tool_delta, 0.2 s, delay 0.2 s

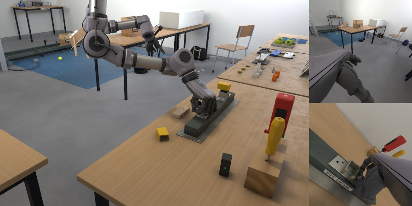R 189 429 803, -5 98 -17, 82 -5 -57, 2, tips 15 33 109, 22 56 110, 5 44 72, -11 40 65, -27 38 58. L 41 372 1595, 57 79 23, 41 -4 -91, 96, tips 15 12 123, 26 -105 124, 5 -106 125, -16 -106 122, -40 -102 103. Base. Camera 475, 1 43 90, 100 -2 0

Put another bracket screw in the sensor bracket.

R496501471500500500506t500497500i500506500m500500502r500500501l500500501 L500500500
